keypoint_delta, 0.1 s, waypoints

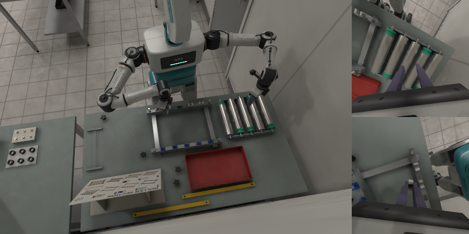R -74 1163 606, -1 100 0, 29 0 96, 15. L 457 1108 641, 0 100 0, 72 0 70, 40. Base. Camera 2127, -1 90 43, 100 1 0

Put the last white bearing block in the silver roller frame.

R568503542512500515489499488 L500500501501500500501500501 B500500500
